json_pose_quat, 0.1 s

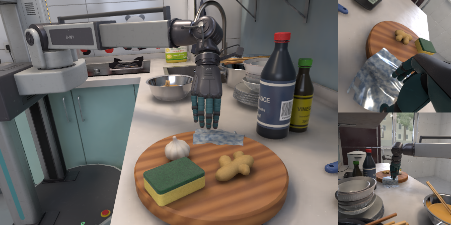R 639 -534 886, 1 12 -99, -21 -97 -12, 59, tips 15 10 122, 21 84 123, 4 86 123, -12 85 120, -28 85 106. Camera 499 -1130 1141, 4 93 -36, 100 -6 -6
{"arm": {"position": [0.639, -0.534, 0.886], "rotation": [0.060, -0.993, 0.103, -0.001], "gripper": 0.059, "thumb": [0.015, 0.010, 0.122], "index": [0.021, 0.084, 0.123], "middle": [0.004, 0.086, 0.123], "ring": [-0.012, 0.085, 0.120], "little": [-0.028, 0.085, 0.106]}}

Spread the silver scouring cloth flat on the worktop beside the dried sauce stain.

{"arm": {"position": [0.647, -0.508, 0.877], "rotation": [0.082, -0.991, 0.103, -0.003], "gripper": 0.051, "thumb": [0.015, 0.015, 0.122], "index": [0.021, 0.081, 0.123], "middle": [0.004, 0.081, 0.123], "ring": [-0.012, 0.081, 0.120], "little": [-0.028, 0.083, 0.107]}}
